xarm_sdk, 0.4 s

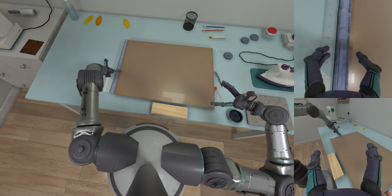R 277 -239 293, 43 87 -23, 90 -43 5, 83, tips 0 -50 96, 8 49 97, -8 49 97. L 483 272 27, 52 -31 -79, -3 -94 34, 49, tips 0 31 96, 8 -30 97, -8 -29 97. Camera 36 7 758, 37 5 -93, 14 -99 0
right.set_servo_cartesian([277.2, -239.0, 292.8, 167.5, -76.1, 76.4])
right.set_gripper_position(850)
right.move_thumb(0.0, -49.8, 96.1)
right.move_index(7.6, 49.0, 96.9)
right.move_middle(-7.6, 49.0, 96.9)
left.set_servo_cartesian([483.3, 271.8, 27.4, 156.6, -30.1, 10.3])
left.set_gripper_position(505)
left.move_thumb(0.0, 31.0, 95.7)
left.move_index(7.6, -30.3, 96.9)
left.move_middle(-7.6, -29.1, 96.5)

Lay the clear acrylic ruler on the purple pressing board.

right.set_servo_cartesian([277.4, -239.0, 292.7, 167.5, -76.1, 76.3])
left.set_servo_cartesian([483.2, 271.0, 27.2, 156.5, -29.9, 10.3])
left.set_gripper_position(515)
left.move_thumb(0.0, 31.3, 95.4)
left.move_index(7.6, -31.4, 97.0)
left.move_middle(-7.6, -31.4, 97.0)
